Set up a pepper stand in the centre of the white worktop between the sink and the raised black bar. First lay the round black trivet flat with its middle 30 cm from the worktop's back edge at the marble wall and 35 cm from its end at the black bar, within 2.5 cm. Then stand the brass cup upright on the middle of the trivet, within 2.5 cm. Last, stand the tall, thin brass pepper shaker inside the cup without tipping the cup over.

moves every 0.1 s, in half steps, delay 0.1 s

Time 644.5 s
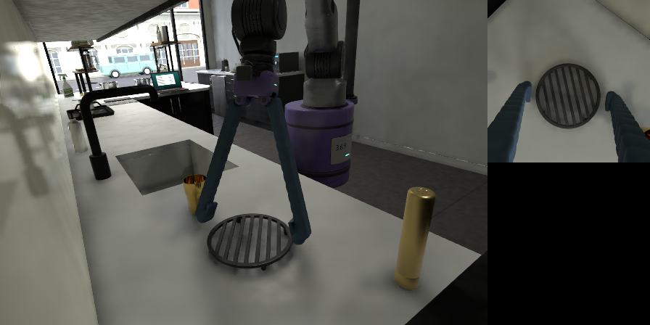C521 R496586379489597477410500544190e542407472

R490414512497502501500
R478412526497506501500
R462426547497508501500
R446448560499510502500
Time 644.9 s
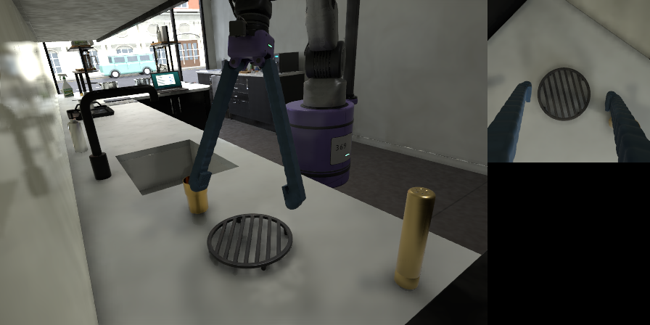C521 R492569384487596475412500547190e544398485

R438470569499514502500
R434484574499514502500
R437492571498514503500
R440494568499514504500
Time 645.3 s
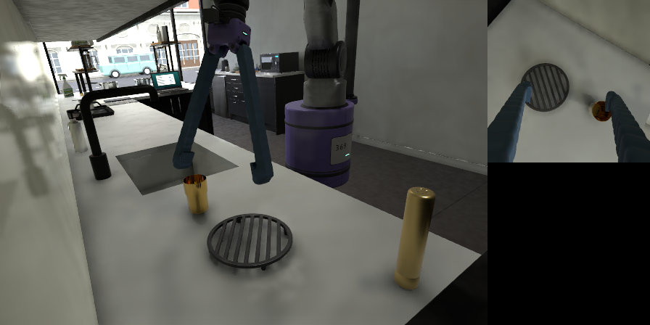C521 R478565400484595474417501555190e541393496

R448494561501512503500
R453498553501512503500
R459500545501510503500
R467502538502508501500
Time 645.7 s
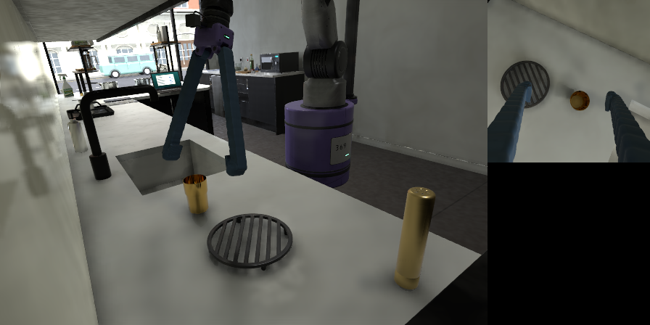C521 R468565411481595474421501562190e539391501

R476508530502508501500
R482512519
R492504509
hold
